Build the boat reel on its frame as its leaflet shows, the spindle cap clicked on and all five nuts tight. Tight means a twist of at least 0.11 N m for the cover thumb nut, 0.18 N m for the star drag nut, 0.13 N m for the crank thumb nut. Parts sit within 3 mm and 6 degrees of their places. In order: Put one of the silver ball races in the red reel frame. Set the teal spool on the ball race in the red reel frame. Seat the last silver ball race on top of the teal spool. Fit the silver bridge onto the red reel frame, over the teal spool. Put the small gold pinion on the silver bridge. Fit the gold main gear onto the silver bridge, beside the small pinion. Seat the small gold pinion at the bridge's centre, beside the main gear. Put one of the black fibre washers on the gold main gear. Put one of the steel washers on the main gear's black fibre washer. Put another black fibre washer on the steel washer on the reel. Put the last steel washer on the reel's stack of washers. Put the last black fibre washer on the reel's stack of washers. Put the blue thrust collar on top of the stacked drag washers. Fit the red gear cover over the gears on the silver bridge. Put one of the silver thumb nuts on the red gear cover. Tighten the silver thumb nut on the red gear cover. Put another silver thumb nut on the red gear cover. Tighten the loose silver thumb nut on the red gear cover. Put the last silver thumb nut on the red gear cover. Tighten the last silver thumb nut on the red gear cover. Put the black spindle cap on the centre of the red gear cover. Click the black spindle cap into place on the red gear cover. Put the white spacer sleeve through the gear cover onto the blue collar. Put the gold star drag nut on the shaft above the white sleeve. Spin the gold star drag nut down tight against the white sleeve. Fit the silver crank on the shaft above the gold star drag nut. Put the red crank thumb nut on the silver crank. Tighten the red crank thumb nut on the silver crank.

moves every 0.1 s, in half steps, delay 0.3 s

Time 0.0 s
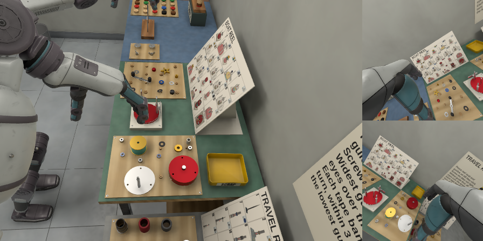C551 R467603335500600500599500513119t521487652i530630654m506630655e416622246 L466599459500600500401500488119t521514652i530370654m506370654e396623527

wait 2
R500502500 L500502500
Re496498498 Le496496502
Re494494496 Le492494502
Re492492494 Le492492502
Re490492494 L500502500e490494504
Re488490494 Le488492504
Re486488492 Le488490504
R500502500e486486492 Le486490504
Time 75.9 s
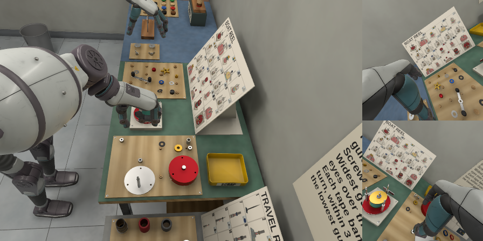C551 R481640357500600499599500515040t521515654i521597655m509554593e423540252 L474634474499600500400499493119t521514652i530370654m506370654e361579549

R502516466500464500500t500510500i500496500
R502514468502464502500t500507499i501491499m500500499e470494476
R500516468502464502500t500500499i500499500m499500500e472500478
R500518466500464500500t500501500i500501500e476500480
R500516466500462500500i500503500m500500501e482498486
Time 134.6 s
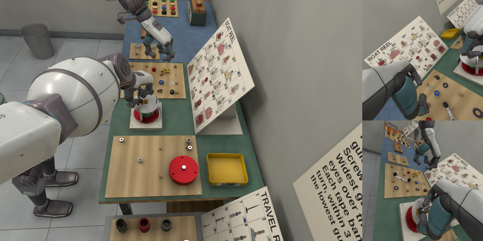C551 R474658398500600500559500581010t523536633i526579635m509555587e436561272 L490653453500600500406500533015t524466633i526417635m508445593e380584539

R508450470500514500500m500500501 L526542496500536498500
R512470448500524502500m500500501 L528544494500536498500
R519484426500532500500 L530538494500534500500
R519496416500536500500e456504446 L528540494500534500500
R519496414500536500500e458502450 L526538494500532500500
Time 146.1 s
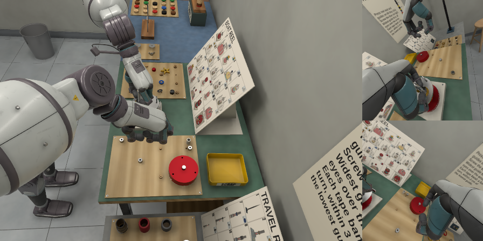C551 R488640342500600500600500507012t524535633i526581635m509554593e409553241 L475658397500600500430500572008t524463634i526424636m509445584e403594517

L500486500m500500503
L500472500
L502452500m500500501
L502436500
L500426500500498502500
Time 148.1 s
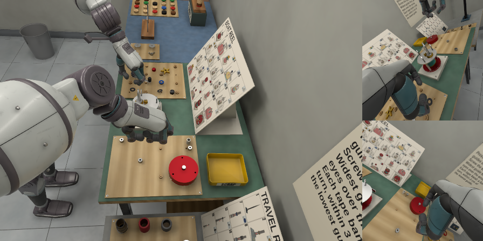C551 R488640342500600500600500507012t524535633i526581635m509554593e409553241 L462667432500600500416500554015t524467634i526417635m509446593e376590539

hold
hold
hold
L504512500
L506524500
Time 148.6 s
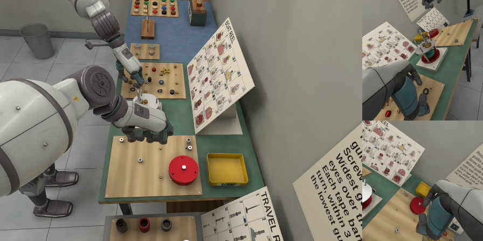C551 R488640342500600500600500507012t524535633i526581635m509554593e409553241 L460674435500600500414500552015t524467634i526417635m509446593e372591540

L506532500
L504532498
L502530498
L500522498
hold
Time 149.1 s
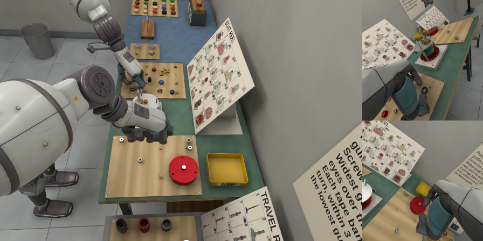C551 R488640342500600500600500507012t524535633i526581635m509554593e409553241 L461679436500600500414500552015t524467634i526417635m509446593e373593539

L498510502502498500500t500498500i500500501
Lt500495500i500504501
hold
hold
Li500503501
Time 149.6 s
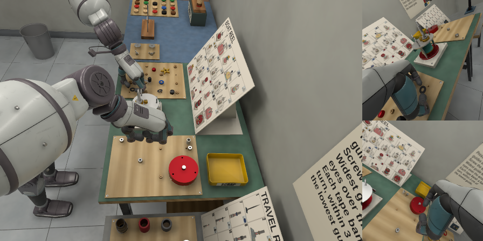C551 R488640342500600500600500507012t524535633i526581635m509554593e409553241 L462682435500600500414500551014t524466633i526418634m509446593e373595537

Li500503501
Lt500499500
Lt500498501i500503502
L498506502t500497501i500503502
L498504502t500501500i500499501
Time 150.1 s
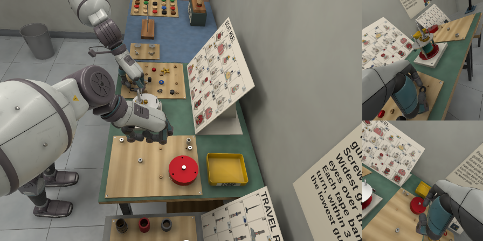C551 R488640342500600500600500507012t524535633i526581635m509554593e409553241 L462682435500600500414500551007t524462633i527423634m509446593e373595537

L498504502t500498499i500500499m500500498
L498502502t500498498i500501499m500501496
Lt500496499i500503500
L500498502m500500496
Lm500500496
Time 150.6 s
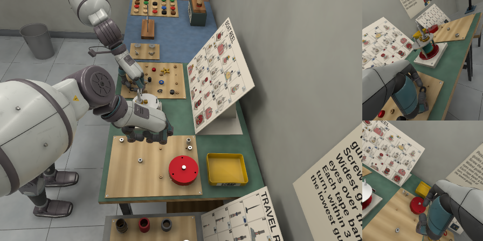C551 R488640342500600500600500507012t524535633i526581635m509554593e409553241 L462682435500600500414500551006t524461633i527424634m509446592e373595537

Lm500500496
L500502500t501498499m500500496
Li500502499m500499497
Lm500499499
Lt500498499m500500501
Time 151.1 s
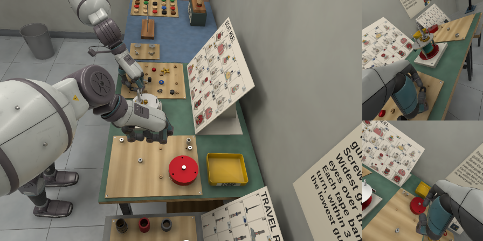C551 R488640342500600500600500507012t524535633i526581635m509554593e409553241 L462681435500600501414500551006t524461633i526424635m509446585e373595538

Lm500500502
hold
L500498500
L500490500
L500482500
L500478498
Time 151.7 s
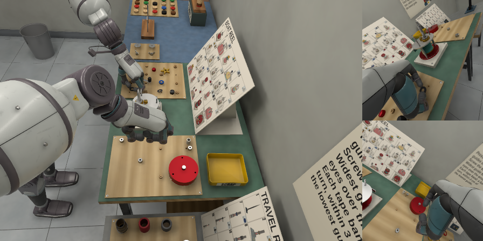C551 R488640342500600500600500507012t524535633i526581635m509554593e409553241 L462681435500600501414500551006t524461633i526424635m509445585e373595538

L502474492
L506466484500502500500
L510454474500504500500e524484496
L516440460500506500500
L520426450500508500500
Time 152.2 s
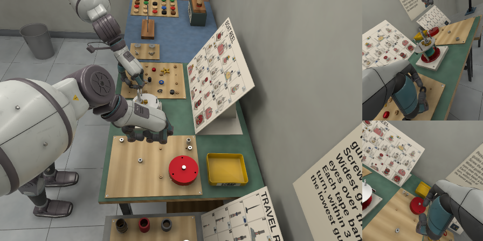C551 R488640342500600500600500507012t524535633i526581635m509554593e409553241 L462676435500600501414500551006t524461633i526424635m509445585e373594538

L520422444500508502500
L520418442500508502500
L522418442500508500500
L522418442498508500500e558480474
L522418442498508500500e560476471
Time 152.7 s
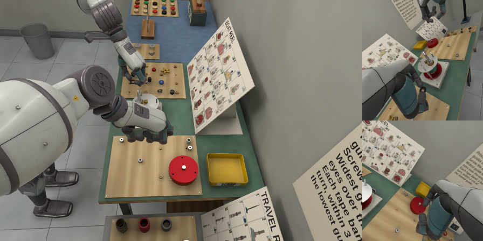C551 R488640342500600500600500507012t524535633i526581635m509554593e409553241 L466658423500600501417500556006t524461633i526424635m509445585e382590535

L521428440500508500500
L523450432500508502500
L523480434500508502500
L518510450500506500500
L512524472500504498500
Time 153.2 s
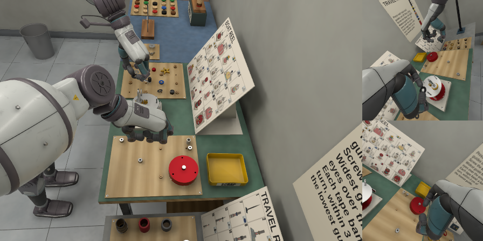C551 R488640342500600500600500507012t524535633i526581635m509554593e409553241 L472638407501600500422500562006t524461633i526424635m509445585e397586527

L504524490
L500516500
hold
hold
hold
